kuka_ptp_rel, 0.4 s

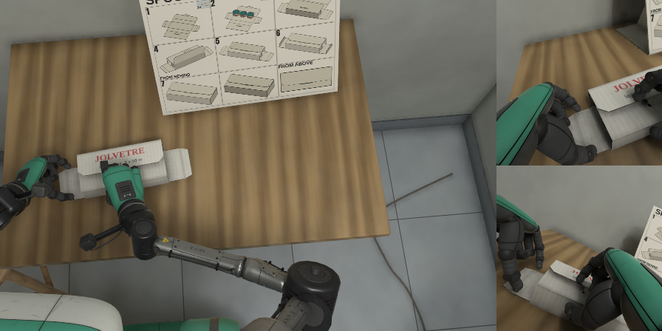R joints 41 35 -75 109 -22 -48 92, 487 32 48, 39 37 -84, 87 13 47, 21, tips 16 21 123, 15 71 124, 7 44 68, -10 41 60, -21 40 55. L joints 26 49 -45 109 28 -45 69, 502 128 22, 5 -46 -89, -99 -13 1, 38, tips 15 -10 125, 15 -83 125, 6 -44 71, -10 -40 63, -22 -40 56. Torso joints 239. Base. Camera 63 -249 1241, 35 -2 -94, -7 -100 0

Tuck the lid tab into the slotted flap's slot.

R: PTP_REL {A1 -0.01, A2 0.01, A3 0.01, A4 0.14, A5 0.03, A6 -0.12, A7 -0.06}
R: GRIP(20.0)
L: PTP_REL {A1 -0.42, A2 -0.76, A3 0.19, A4 0.34, A5 -1.64, A6 -0.77, A7 1.17}
L: GRIP(47.6)
L: SET_thumb({thumb_x 0.0, thumb_y 4.8, thumb_z 0.1})
L: SET_index({index_x 0.0, index_y -4.7, index_z 0.1})
L: SET_middle({middle_x 0.0, middle_y 0.1, middle_z 2.7})
L: SET_ring({ring_x 0.1, ring_y 0.3, ring_z 1.4})
L: SET_little({little_x -0.6, little_y 0.1, little_z 2.9})
